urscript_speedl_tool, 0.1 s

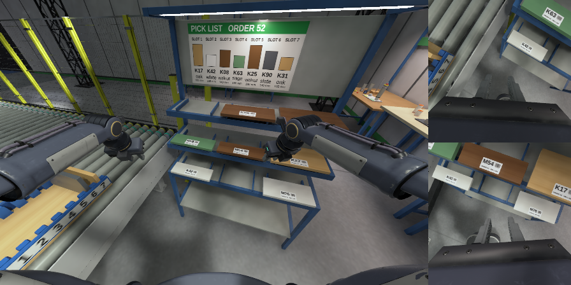R 231 409 430, -7 91 42, 99 0 17, 34. L -319 406 431, -7 91 42, 99 0 16, 34. Base. Head 0 37. Camera 837, 0 61 80, 100 0 0

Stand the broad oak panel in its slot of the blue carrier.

speedl(in_tool([-0.003, 0.020, 0.014, -0.01, 0.03, -0.10]), a=5) # right
rq_move(177) # right
speedl(in_tool([-0.004, 0.010, 0.019, -0.02, -0.01, -0.06]), a=5) # left
rq_move(177) # left
set_base([0.000, 0.000, 0.00])
set_head([0.00, 0.00])
